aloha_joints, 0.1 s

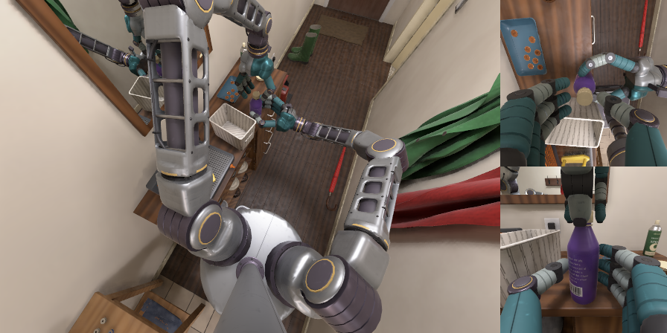R joints 15 92 26 68 55 55 -59, 726 310 88, 0 100 0, 100 0 0, 60, tips 0 -46 232, 37 42 234, 0 42 234, -37 42 234. L joints 0 38 -10 92 -18 50 89, 726 321 207, 0 0 -100, -8 -100 0, 60, tips 0 46 232, 37 -43 235, 0 -43 234, -37 -43 235. Torso joints 229. Camera 32 27 1019, 35 17 -92, 43 -91 0
[0.003, 0.656, -0.179, 1.597, -0.319, 0.866, 1.554, 0.30, 0.000, 0.046, 0.232, 0.037, -0.043, 0.235, 0.000, -0.043, 0.234, -0.037, -0.043, 0.235, 0.258, 1.613, 0.450, 1.192, 0.956, 0.955, -1.025, 0.30, 0.000, -0.046, 0.232, 0.037, 0.042, 0.234, 0.000, 0.042, 0.234, -0.037, 0.042, 0.234, 0.229]

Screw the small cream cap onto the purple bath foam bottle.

[-0.005, 0.654, -0.186, 1.600, -0.315, 0.862, 1.579, 0.30, 0.000, 0.046, 0.232, 0.037, -0.042, 0.235, 0.000, -0.043, 0.234, -0.037, -0.042, 0.235, 0.258, 1.613, 0.450, 1.193, 0.956, 0.954, -1.025, 0.22, 0.000, -0.022, 0.225, 0.037, 0.030, 0.231, 0.000, 0.030, 0.231, -0.037, 0.030, 0.231, 0.229]
